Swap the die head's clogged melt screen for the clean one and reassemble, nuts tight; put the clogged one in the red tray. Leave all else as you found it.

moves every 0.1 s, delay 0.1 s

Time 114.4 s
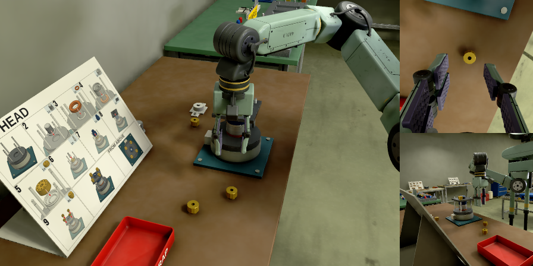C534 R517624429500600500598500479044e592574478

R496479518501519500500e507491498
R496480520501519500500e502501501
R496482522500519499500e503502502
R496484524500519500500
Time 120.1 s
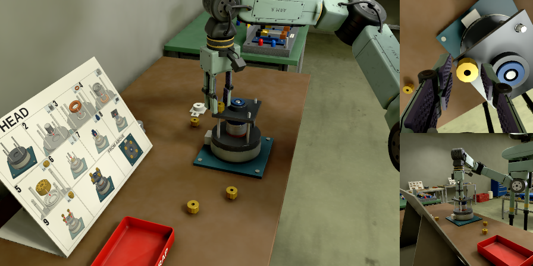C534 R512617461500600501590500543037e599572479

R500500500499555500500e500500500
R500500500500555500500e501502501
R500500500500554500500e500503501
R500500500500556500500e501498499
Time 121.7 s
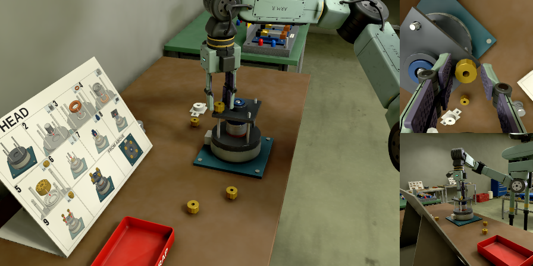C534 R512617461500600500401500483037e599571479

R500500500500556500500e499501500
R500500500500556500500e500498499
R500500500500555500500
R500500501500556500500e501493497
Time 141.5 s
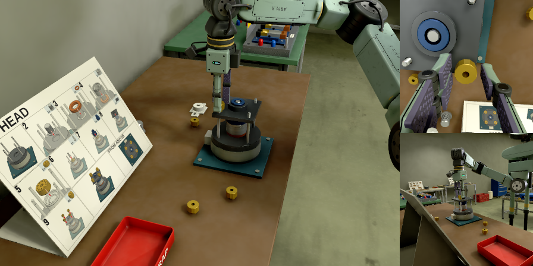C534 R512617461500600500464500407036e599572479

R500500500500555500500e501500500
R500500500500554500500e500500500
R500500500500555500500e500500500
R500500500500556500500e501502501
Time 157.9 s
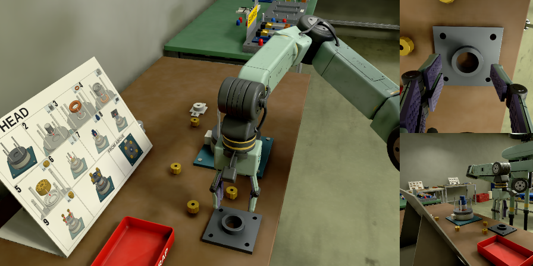C534 R517638399499600500595501467063e572579473

R504464540
R504470543
R504473547
R504477548
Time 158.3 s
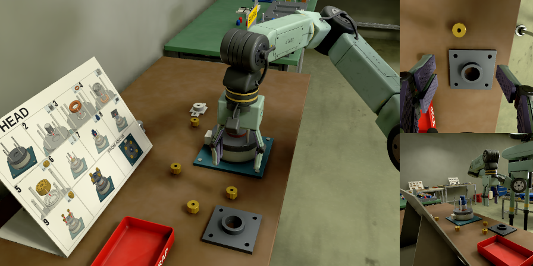C534 R519624414499600500595501467075e583578477

R504480550
R504482552
R504483551e529491502
R504486551e528489500
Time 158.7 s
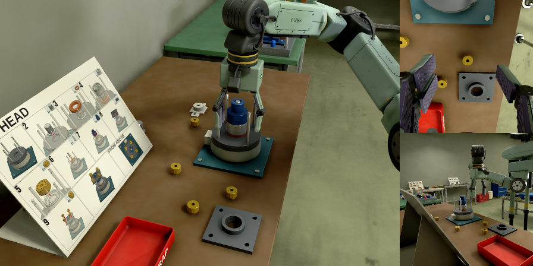C534 R522614439499600499595500467075e599578481

R504488552e522497501
R504493549e516502502
R504498545e517496500
R503503533e515492498
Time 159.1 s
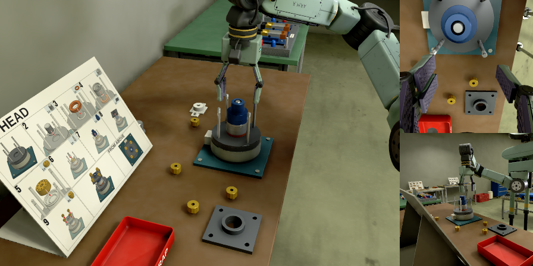C534 R524609458500600499595500467075e606577482

R502508517e509497499
R500509506
R500506501
hold
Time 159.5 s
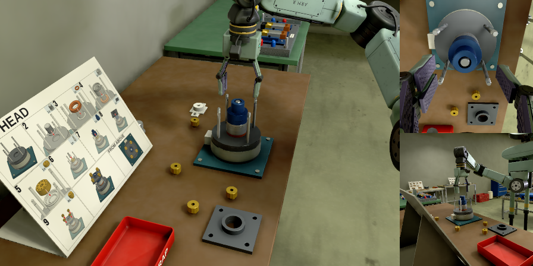C534 R525612467500600500595500467075e611576481

hold
hold
R500506501500500500492
R500513501
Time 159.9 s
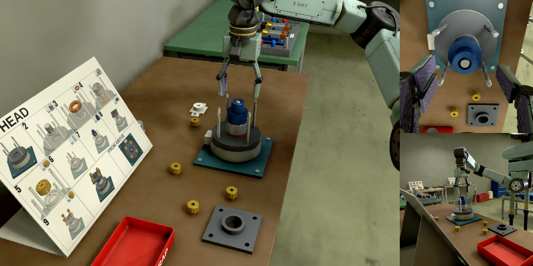C534 R525612467500600500594500467075e611577482

R500523501
R500529500
R500528500
R499522500
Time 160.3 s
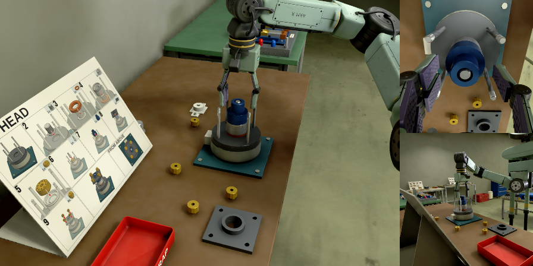C534 R525621467500600500594500467067e612581483

R500516500
R500510500
hold
hold
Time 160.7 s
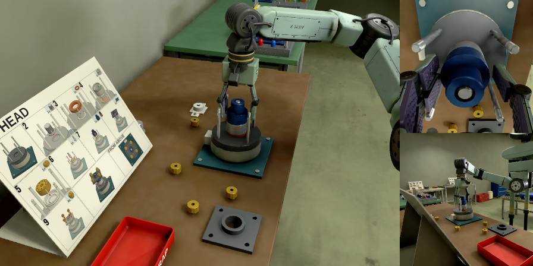C534 R525629467500600500595500467067e612585484

R500500500
hold
R500500500500500500477
hold
hold
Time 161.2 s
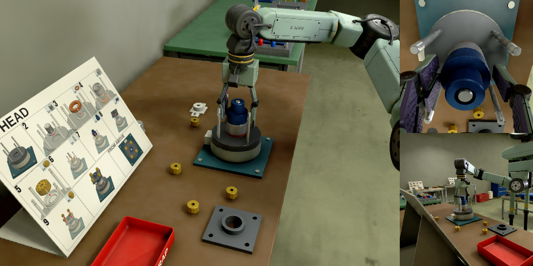C534 R525629467500600500594500467063e612585484

hold
hold
hold
hold
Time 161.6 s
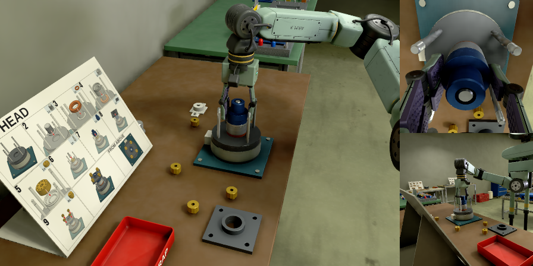C534 R525629467500600500594500467055e612585484

hold
R501499500
R501495500
R500488500
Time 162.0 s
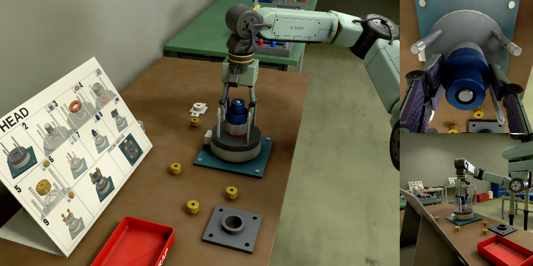C534 R525629467500600500594500467055e612585484

R500480500
R500475500
R500471500
R500471499
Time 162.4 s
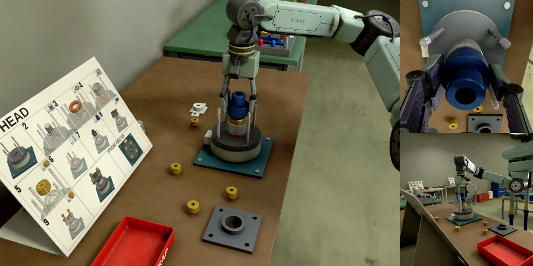C534 R525622467500600500594500467055e612582483

R500475499
R500480500
R500488500
R500495500
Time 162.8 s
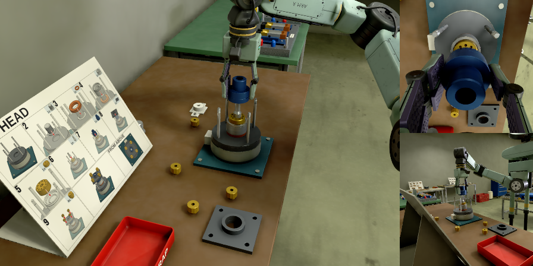C534 R525611467500600500595500467054e611576481

hold
hold
R492494504
R481490510
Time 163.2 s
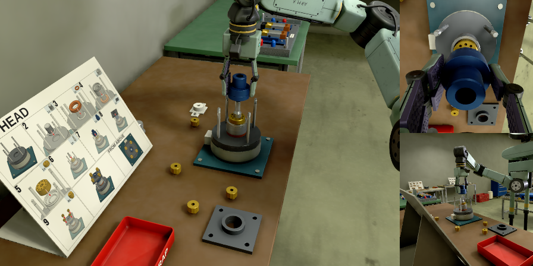C534 R524610468500600500594500467054e609576481

R467494515
R456503519
R452511521501500500500
R452519522
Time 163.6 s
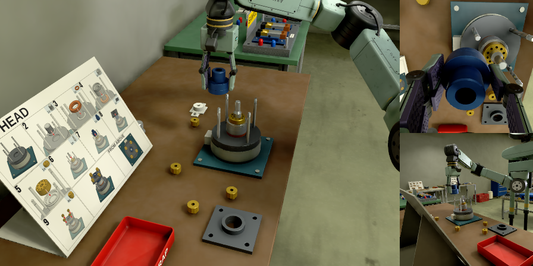C534 R509610475500600499594499467054e598576480

R456528520
R461534518
R467540515
R472546513
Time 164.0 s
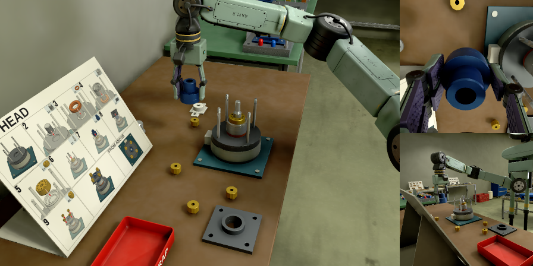C534 R491623484501600500594499467054e580582478

R479551510
R486551507
R492548504
R497540501
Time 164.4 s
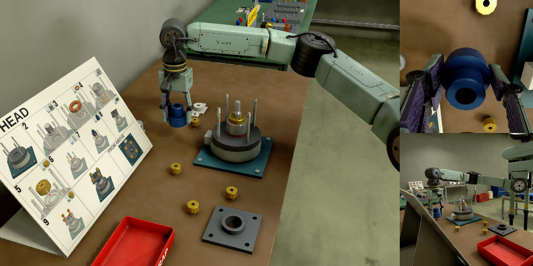C534 R483646488501600500594499467054e572593478

R499527500
R500514500
R501505499
hold
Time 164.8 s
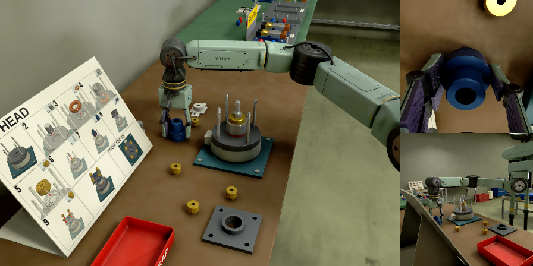C534 R483657488500600500594500467055e572599479

hold
R500499500
R500501500500500500515
R500501500500500500510
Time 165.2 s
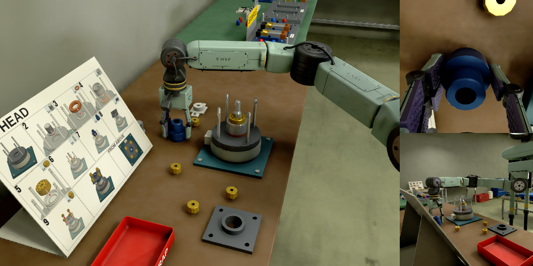C534 R483657488500600500594500467056e573599479

hold
R500500500
R500498500
R500491500
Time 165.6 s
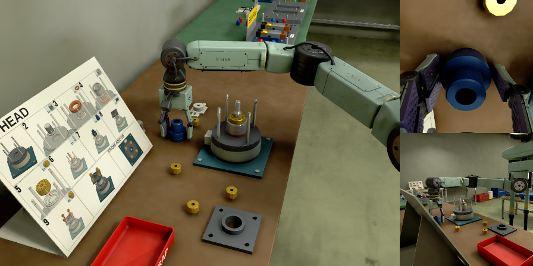C534 R483657488500600500594500467065e573600479

R500481500
R500467500
R501456500
R504451498
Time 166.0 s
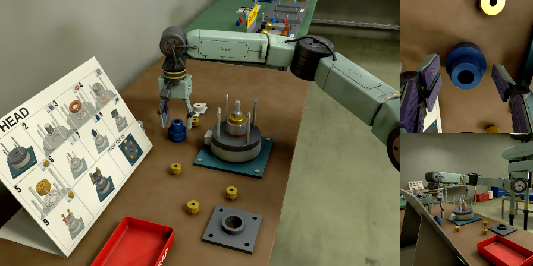C534 R483646488500600500594500467065e572595478

R508450496500500500510
R516452493
R523457490
R531461487
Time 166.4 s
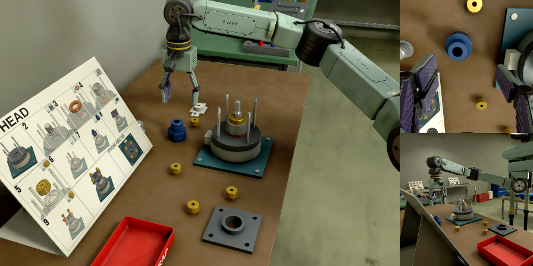C534 R488625486499600501594501467075e575585477

R535467484
R539472482
R541478480
R544483479
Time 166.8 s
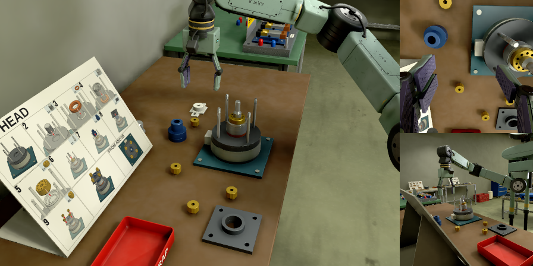C534 R503611478499600501594501467075e588577479

R545489480
R542498482
R535506485
R522513490
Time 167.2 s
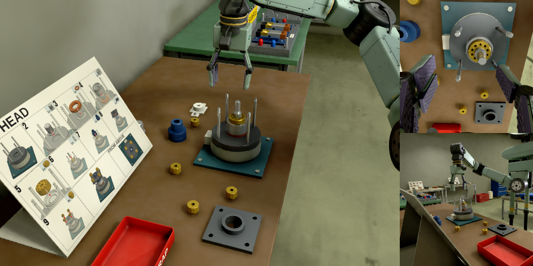C534 R523608469499600501594501467075e608574481

R509516495
R502512499
R500504500499500499500
hold
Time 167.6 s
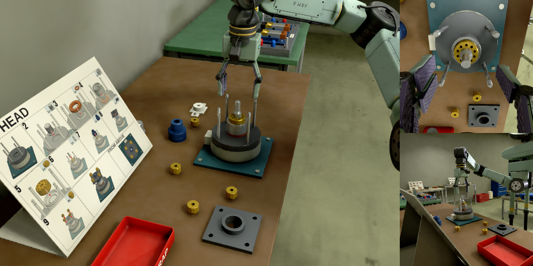C534 R525612467500600500594501467075e611577482

hold
R500506500500500500492
R501514501
R501524501
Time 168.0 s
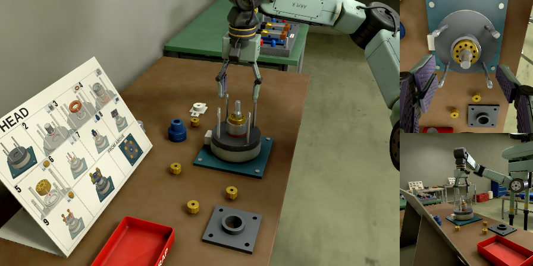C534 R525614467500600500594500467072e610577482

R501531500
R500536500
R500537500
R500532500
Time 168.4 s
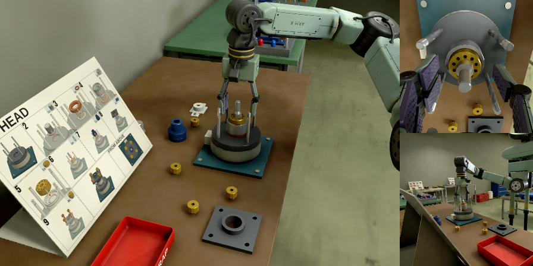C534 R525628467500600500595500467067e612583484

R500526500
R500518500
R500511500
R500505500
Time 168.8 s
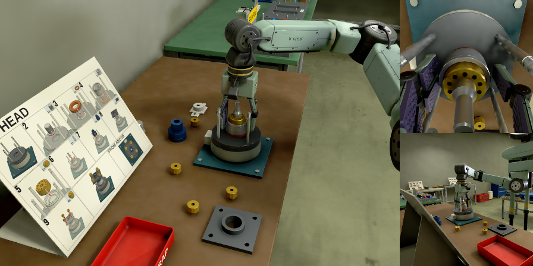C534 R525638467500600500594500467067e613589485

hold
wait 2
R500500500500500500477
hold
hold
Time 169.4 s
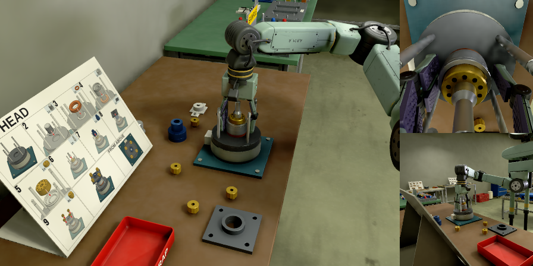C534 R525639467500600500594500467066e613589485

hold
hold
hold
hold
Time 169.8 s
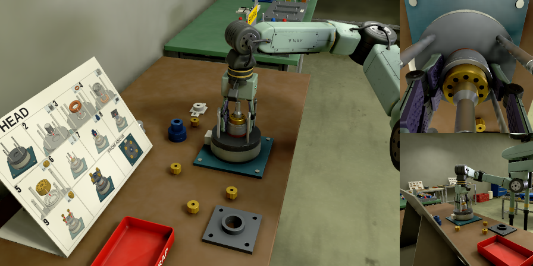C534 R525639467500600500594500467055e613589485

hold
R501496500
R501489500
R500480500
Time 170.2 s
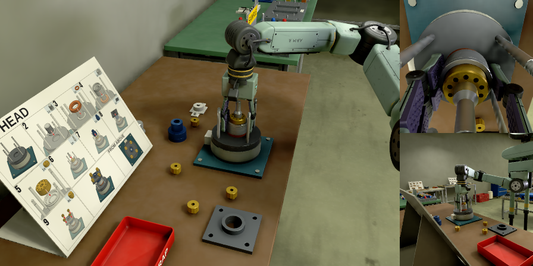C534 R525638467500600500594500467054e613589485

R500473500
R500465500
R500459500
R500460500
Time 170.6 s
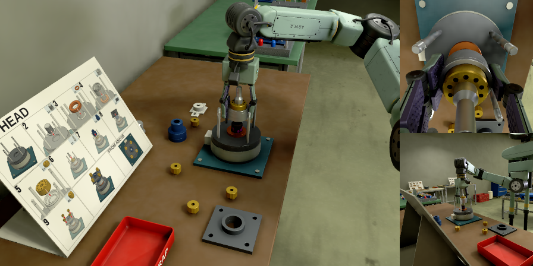C534 R525626468500600500594500467054e612584484

R500466500
R500477500
R500489500
hold
